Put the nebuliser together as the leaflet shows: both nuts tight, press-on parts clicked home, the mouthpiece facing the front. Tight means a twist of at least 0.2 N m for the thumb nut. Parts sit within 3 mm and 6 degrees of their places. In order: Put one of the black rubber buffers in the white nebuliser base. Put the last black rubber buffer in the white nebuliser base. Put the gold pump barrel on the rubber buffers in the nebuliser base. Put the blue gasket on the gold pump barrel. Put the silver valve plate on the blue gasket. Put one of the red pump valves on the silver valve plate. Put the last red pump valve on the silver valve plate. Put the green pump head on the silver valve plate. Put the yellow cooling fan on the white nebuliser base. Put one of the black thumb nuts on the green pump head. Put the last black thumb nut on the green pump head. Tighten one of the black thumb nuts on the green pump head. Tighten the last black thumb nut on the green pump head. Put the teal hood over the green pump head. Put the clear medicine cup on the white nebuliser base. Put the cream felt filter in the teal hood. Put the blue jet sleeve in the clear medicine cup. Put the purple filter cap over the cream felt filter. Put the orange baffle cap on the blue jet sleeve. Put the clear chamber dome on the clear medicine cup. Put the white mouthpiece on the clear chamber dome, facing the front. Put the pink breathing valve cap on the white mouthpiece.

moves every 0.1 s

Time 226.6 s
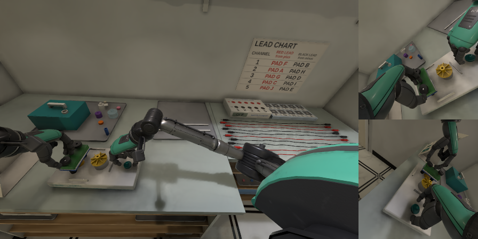C537 R457605317499600499400499499025t515519624i515573625m506543572r490541565l479539558e561579307 L409590312500600500499500400032t516477625i524431626m506431625r490460566l479461560e389566210 E469533

L503501484
R501508500l500500501 L532500491
L540500503
L525501513
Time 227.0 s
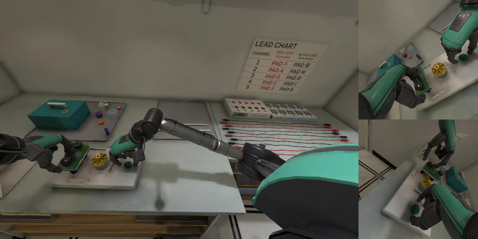C538 R457605317499600499400499499026t515517624i515573625m506543573r490541565l478539559e562579307 L417590308500600501500501400034t515476625i524429626m506426626r490460566l479461560e389568208 E469533

L497501516
L470501511
L464501499
L474500487
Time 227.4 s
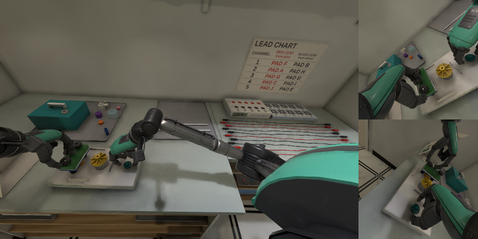C538 R457605317499600499400499499025t515518624i515574625m506543573r490541565l478539559e561579307 L410590312500600500499500400032t516478625i524431626m506431625r490460566l479461560e389567210 E469533

L502501484
L533500491
L540500503
L525501514
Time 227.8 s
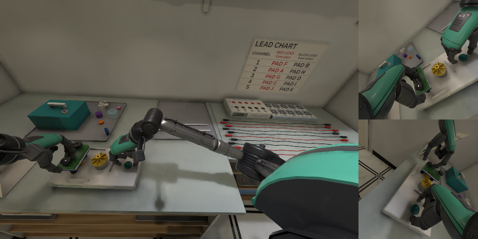C538 R457605317499600499400499499026t515517624i515573624m506543573r490541565l478539559e562579307 L417590308500600501500501400034t515476625i524429626m506426626r490460566l479461560e390568208 E469533

L497501516
L470501510
L464501498
R500509500 L475501487
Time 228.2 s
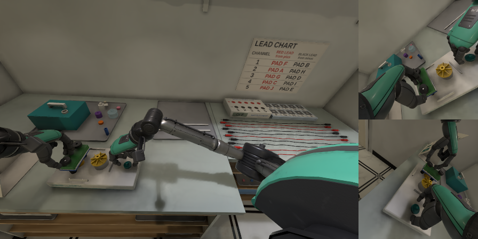C538 R457605317499600499400499499026t515518624i515574625m506543573r490541565l478539559e561579307 L410590312500600500499500400031t516477625i524431626m506431625r490460566l479461560e389567210 E469533

L503501485
L532500491
R501508500 L540500503
L525501514
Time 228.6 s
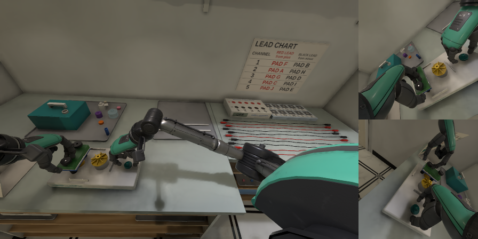C538 R457605317499600499400499499026t515517624i515573624m506543573r490541565l478539559e562579307 L417590308500600501500501400034t515476625i524429626m506426626r490460566l479461560e390568208 E469533

L497500516
L470500510
L464501498
L475501487e491491479
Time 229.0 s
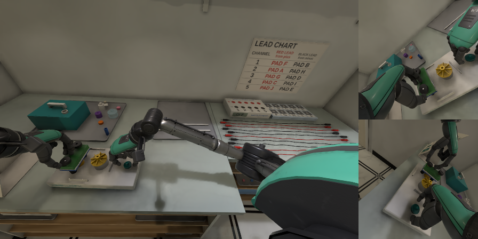C538 R457605317499600499400499499026t515518624i515574625m506543573r490541565l478539559e561579307 L410590312500600500499500400031t516477625i524431626m506431625r490460566l479461560e389567210 E469533

L503501485
L533500491
L540500503
L526501513
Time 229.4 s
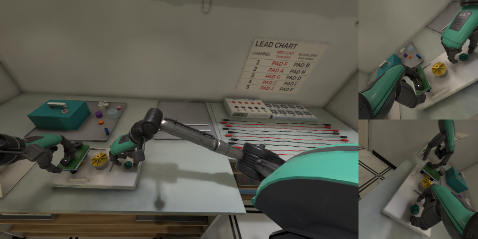C538 R457605317499600499400499499026t515517624i515573624m506543573r490541565l478539559e562579307 L416590308500600501500501400034t515476625i524429626m505426626r490460566l479461560e389567208 E469533

L504501514
L485501506
L482501498500494500500
L488501497500483500500
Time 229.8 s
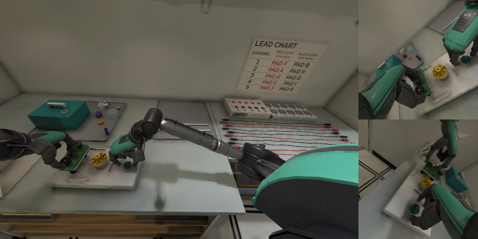C538 R457605317499600499400499499026t515518624i515574625m506543573r490541565l478539559e561579307 L414590311500600500502500400030t515476625i524431626m506431625r490460566l479461560e389568210 E469533

L497502500500474500500
L500502501500471500500
L501501501500477500500
L500501501500488500500
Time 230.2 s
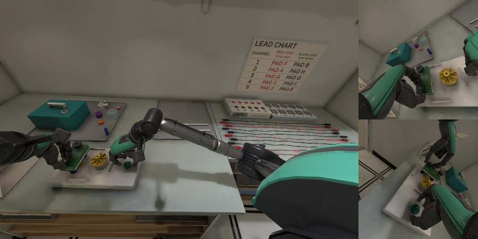C538 R457605317499600499400499499026t515518624i515574625m506543573r490541565l478539559e561579307 L413591311500600500537500407030t515476625i524431626m506431625r490460566l479461560e391570213 E469533

hold
hold
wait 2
Lt500495500i500506500m500505500
hold
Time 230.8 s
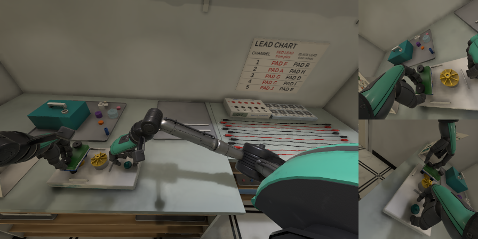C538 R457605317499600499400499499026t515518624i515574625m506543573r490541565l478539559e561579307 L413591311500600500540500408028t515475625i524432626m506432625r490460566l479461560e392570214 E469533

L499500500t500495500i500506500
Lt499500500i500506500m500505500
Li500502499m500505500
Lt500498499i499503499m500501500
Lt501485496i498508497m500504497r500500499l500500499
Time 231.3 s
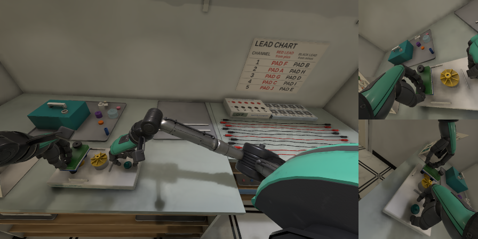C538 R457605317499600499400499499026t515518624i515574625m506543573r490541565l478539559e561579307 L413591311500600500540500408021t515473625i524437626m506437626r490460566l479461560e392570213 E469533

Lt503473491i498514496m499509495r500500497l500500497
Lt503471489i497516494m499512494l501500497
Lr500500497
Li497517494m500512495r500500497l501499497
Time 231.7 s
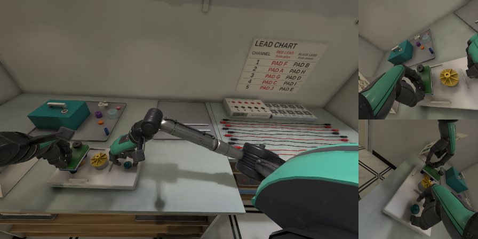C538 R457605317499600499400499499026t515518624i515574625m506543573r490541565l478539559e561579307 L413591310500600500539500408018t515470624i524437626m505438624r490460563l479461557e392570213 E469533

Lt503472489
L499500501r500500497
Lr500500497l500500498
hold
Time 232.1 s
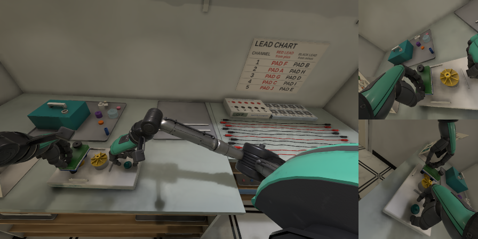C538 R457605317499600499400499499026t515518624i515574625m506543573r490541565l478539559e561579307 L413591310500600500540500408018t516470624i525438626m506438624r490460559l479460554e392570213 E469533

Lt503470488i496517494m500513495r500499497l500500498
Lt503469487i496518493m500513494l500499498
hold
Lm499513494r499499499
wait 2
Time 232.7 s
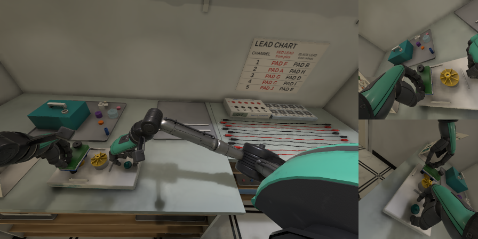C538 R457605317499600499400499499026t515518624i515574625m506543573r490541565l478539559e561579307 L413591311500600500540500408018t516470624i525438626m506438625r490459556l478459551e392570213 E469533

L499500501500507500500r500498499l500499499
L499500501500515500500
L499500501500519500500
L500500501500520500500
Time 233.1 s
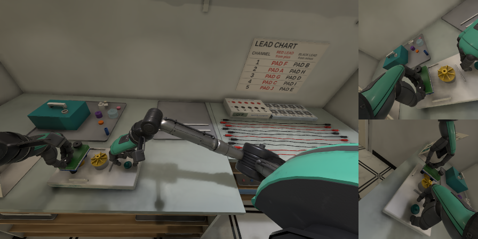C538 R457605317499600499400499499026t515518624i515574625m506543573r490541565l478539559e561579307 L413591311500600500521500402018t518470624i525437626m506439624r490457556l478458550e391569211 E469533

L500501501500520500500
L500501501500520500500
L500501500500520500500t499469487
L500501500500519500500
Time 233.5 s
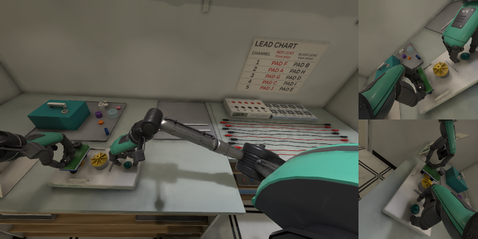C538 R457605317499600499400499499026t515518624i515574625m506543573r490541565l478539559e561579307 L413591311499600501493501400017t518470624i525437626m506439624r490457556l478458550e389567209 E469533

L501501501500515499500
L500501500500510499500
L500500501500500500500
hold
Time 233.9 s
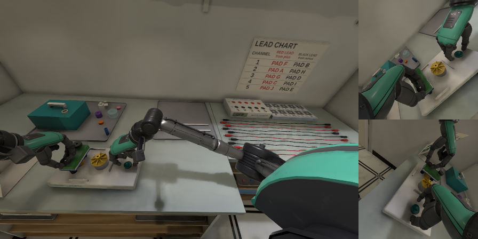C538 R457605317499600499400499499026t515518624i515574625m506543573r490541565l478539559e561579307 L413591311500600501485501401017t518470624i524437626m506439624r490457556l478458550e389567209 E469533

hold
Lt498469487
hold
Lt498472490i497517494m500510496
Lt499487496i499508498m500505498
Lt501500500i500499500m500500499
Lt500501500m500499500
Lt500501500i500498500m500498500
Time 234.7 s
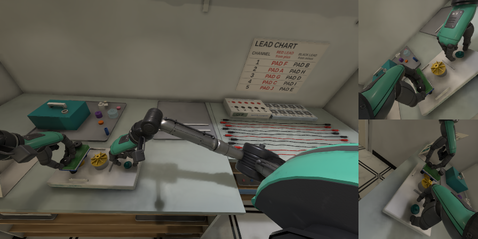C538 R457605317499600499400499499026t515518624i515574625m506543573r490541565l478539559e561579307 L413591311500600501485501401021t518473625i525435626m506437625r490457556l478458550e389567209 E469533

Lt499501500i500498500m500498500
Lt500503500i500496500m500496500
Lt498509499i499491499m500490500r500502504l500502504
Lt498507499i499493499m500490500r500501504l500501503
Lt498504500m500494501r500502507l501502506
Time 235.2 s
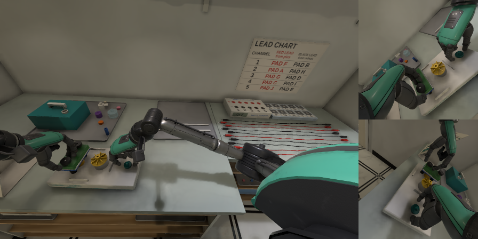C538 R457605317499600499400499499026t515518624i515574625m506543573r490541565l478539559e561579307 L413591311500600501485501401037t517479624i524427625m506428625r490458559l478460553e389567209 E469533

Lr500500504l501501503
Lr500500504l500500502
Lt499500500r500500502l500500502
L499491501500499500500r500500502
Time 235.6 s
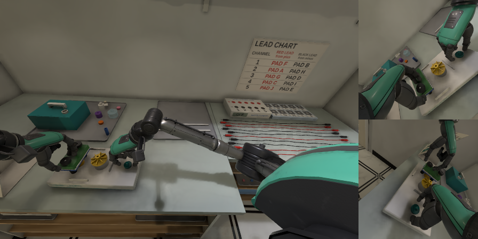C538 R457605317499600499400499499026t515518624i515574625m506543573r490541565l478539559e561579307 L413591311500600501485501401039t516480624i524426625m506426626r490459564l478460557e389567209 E469533

L499477503500498500500r500500502
L501474519499495500500r500500502l500500502
L502481539499490500500r500501501
L503493543499489500500r500501501l501500501
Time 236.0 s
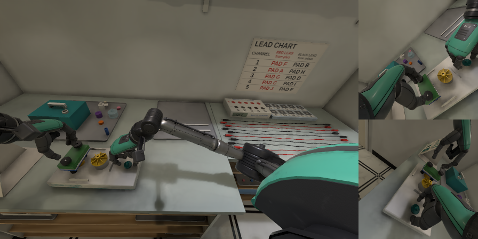C537 R457605317499600500400499499026t515518624i515574625m506543573r490541565l478539559e561579307 L413582318500600500492500400039t515480624i524426625m506426626r490459566l478461559e390565219 E469533

R501509501 L502502532500492501500
L500506517
hold
R501508500 L499502502
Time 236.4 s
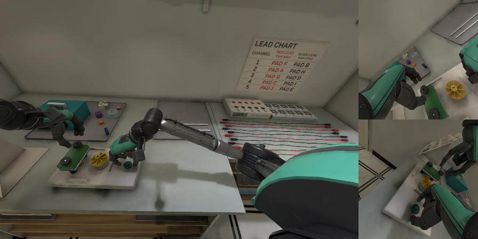C537 R457605317499600499400499499026t515518624i515574625m506543573r490541565l478539559e561579307 L414583327499600500499500400039t515480624i524426625m506426626r490460566l479461559e393565227 E469533

hold
hold
hold
L499507500500500499500t500499500m500502499
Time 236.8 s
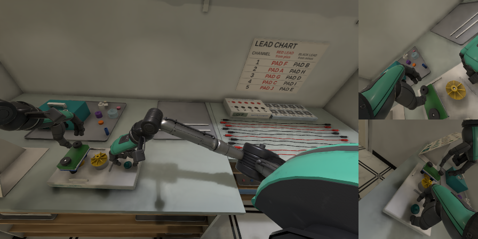C538 R457605317499600499400499499026t515518624i515574625m506543573r490541565l478539559e561579307 L414583327499600500499500400039t515480624i524426625m506426626r490460566l479461559e393565226 E469533

L498513500m500501499
L498516500t500492499i499503500m500504499r500500499
L498514501t500498500i500501500m500502500r499500500
L491509504t500497500i500501500m500501500r500500499
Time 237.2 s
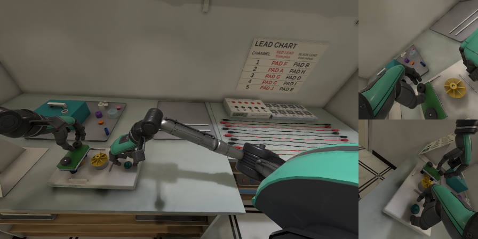C538 R457605317499600499400499499026t515518624i515574625m506543573r490541565l478539559e561579307 L413589326500600500499500400032t515476624i524428625m506430625r490460566l479461559e394567225 E469533

L484504505t501488498i500506499m500506499r500500498l500500498
L484500496t500501500i500501500m500499500r501500500l500501500
L493500487t500493499i500504500m500504500r500500499l500500499
L518500488t499506501i500499501m500498501r500500501l500500501
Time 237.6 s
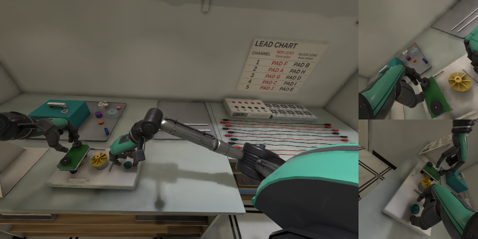C538 R457605317499600499400499499026t515518624i515574625m506543573r490541565l478539559e562579307 L408589324500600501500501400026t515471623i524428625m506432625r490460565l479461558e392567222 E469533

L539500497l500500501
L536502508i501506499
L514502516i500507499m501505499
L482500514i500502500
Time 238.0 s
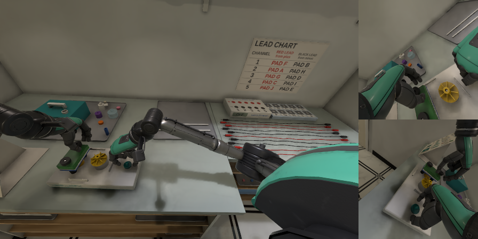C538 R457605317498600499400498499025t515519624i515575625m506543573r490541565l478539559e561579307 L417589328500600500500500400029t515475624i524432625m506430625r490460566l479461559e395568226 E469533

L464500506
L468501492i500499500
L486501484
L519501486
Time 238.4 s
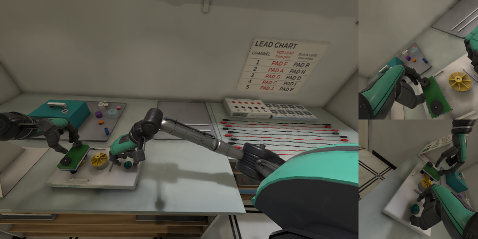C538 R457605317499600499400499499026t515518624i515574625m506543573r490541565l478539559e562579307 L408589324500600501500501400031t515476624i524429626m506431625r490460566l479461559e393567222 E469533

L540500496e504503505
L537501509
L514501516i500507499
L481500514i500501500
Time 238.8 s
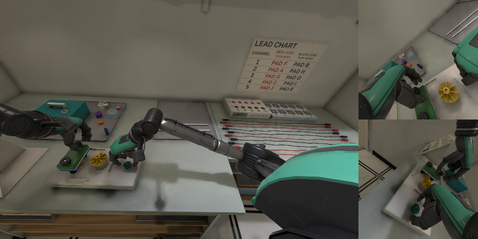C538 R457605317498600499400498499025t515519624i515575625m506543573r490541565l478539559e561579307 L417589328500600500500500400030t515476624i524431625m506431625r490460566l479461559e394567226 E469533

L464501506
R500509500 L469501493
L487500484
L518500486
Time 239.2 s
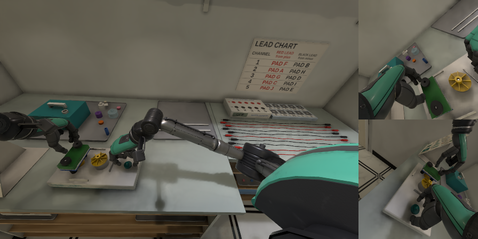C537 R457605317499600499400499499026t515518624i515574625m506543573r490541565l478539559e562579307 L408589324500600501500501400032t515476624i524428626m506431625r490460566l479461559e392566222 E469533

L540500496
L536501509
L514501516i500507499
R501508500 L482500514i500502500
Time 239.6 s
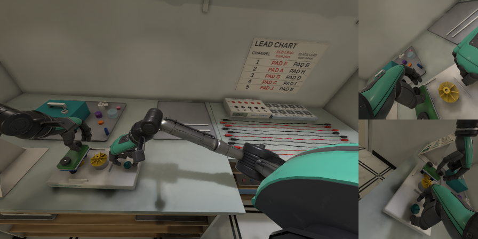C538 R456605317498600499400498499026t515519624i515575625m506543573r490541565l478539559e561579307 L417589328500600500500500400030t515476624i524431625m506431625r490460566l479461559e394568226 E469533

L464501506i500501500
L468501493i500499500
L487501484
L519501486
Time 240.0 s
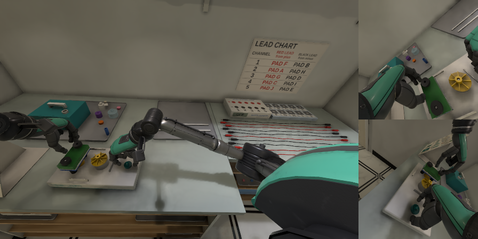C538 R457605317499600499400499499026t515518624i515574625m506543573r490541565l478539559e562579307 L408589324500600501500501400031t515476624i524429626m506431625r490460566l479461559e393567222 E469533

L540500496
L536501509
L515501516i500507499
L482501514i500502500
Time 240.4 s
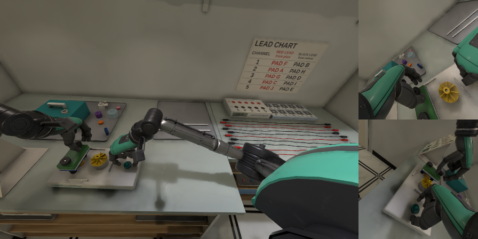C538 R456605317498600499400498499026t515519624i515575625m506543573r490541565l478539559e561579307 L417589328500600500500500400030t515476624i524431625m506431625r490460566l479461559e395568226 E469533

L464501506
R500509500 L468501492i500499500
L487500484
L519501486e497501491
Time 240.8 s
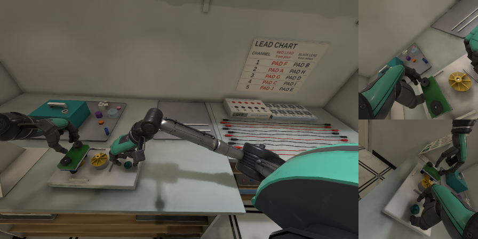C537 R457605317499600499400499499026t515518624i515574625m506543573r490541565l478539559e562579307 L408589324500600501500501400032t515476624i524428626m506431625r490460566l479461560e393567222 E469533

L539500497
L536501509i500507499
L514501516i500507499
L482500514i500501500
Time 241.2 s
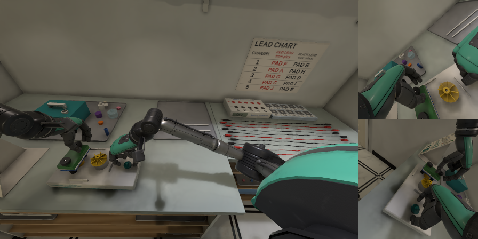C537 R456605317498600499400498499026t515519624i515575625m506543573r490541565l478539559e561579307 L417589328500600500500500400030t515476624i524432625m506431625r490460566l479461560e394568226 E469533

L464501506
L469501493
L487501484
R501508500 L518501486
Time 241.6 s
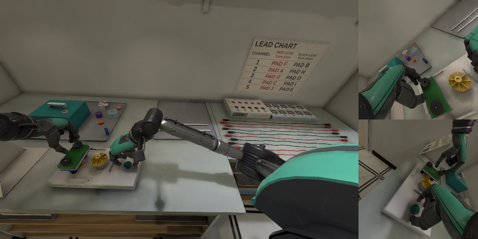C537 R457605317499600499400499499026t515518624i515574625m506543573r490541565l478539559e562579307 L409590324500600501500501400032t515476624i524428626m506431625r490460566l479461560e392567222 E469533

L539500496
L536501509
L515501516i500507499
L482500514i500502500
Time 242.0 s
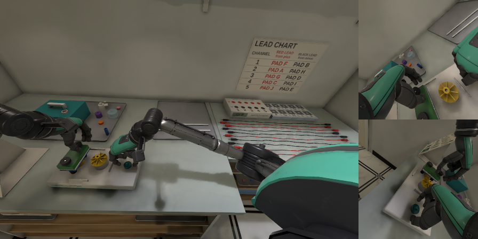C538 R456605317498600499400498499026t515519624i515575625m506543573r490541565l478539559e561579307 L417590328500600500500500400030t515476624i524431625m506431625r490460566l479461560e395568226 E469533

L464501506
R500509500 L468501492i500499500
L487501484
L519501487
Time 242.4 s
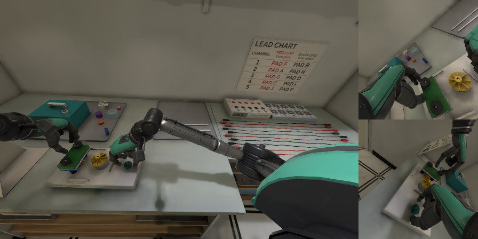C537 R457605317499600499400499499026t515518624i515574625m506543573r490541565l478539559e562579307 L408590324500600501500501400031t515476624i524428626m506431625r490460566l479461560e393567222 E469533

L540500497
L536501509i501506499
L514501516i500506499
R501508500 L482500514i500501500
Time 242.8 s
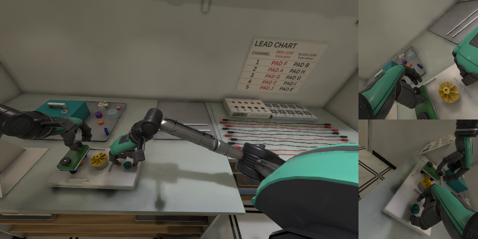C537 R456605317498600499400498499026t515519624i515575625m506543573r490541565l478539559e561579307 L417590328500600500500500400030t515476624i524431625m506431625r490460566l479461560e395568226 E469533

L464501507e493491498
L470501502
L486501501
hold
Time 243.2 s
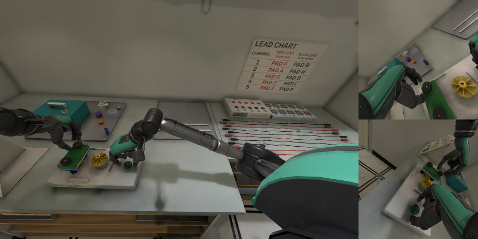C538 R457605317499600499400499499026t515518624i515574625m506543573r490541565l478539559e562579307 L408590328500600500500500400030t515476624i524431625m506431625r490460566l479461560e393566225 E469533

hold
hold
L500500501
L499500496
L497500487
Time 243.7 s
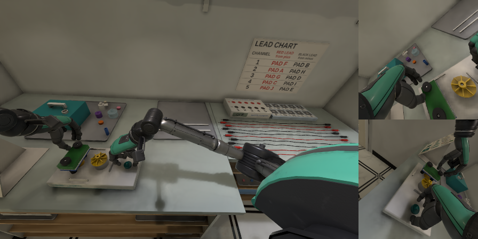C538 R457605317499600499400499499026t515518624i515574625m506543573r490541565l478539559e561579307 L408590328500600500499500400030t515476624i524431625m506431625r490460566l479461560e393566224 E469533

L508501484
L532501490
L540501502
L525501514i500509499
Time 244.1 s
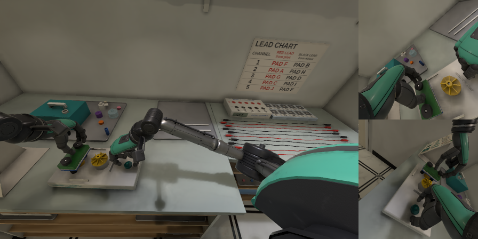C538 R457605317499600499400499499027t515517624i515573624m506543573r490541565l478539559e562579307 L417590324500600501500501400034t515476624i524429626m506425627r490460566l479461560e394568223 E469533

L497501516i500503499
L470500511i500501500
L464501499i500499500
L474501487
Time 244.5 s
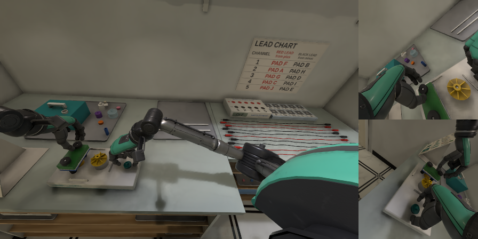C538 R457605317499600499400499499026t515518624i515574625m506543573r490541565l478539559e561579307 L410589328500600500500500400031t516477624i524431625m506431625r490460566l479461560e393566225 E469533

L502501484
L532500490
L541500503
L526501514i500509499
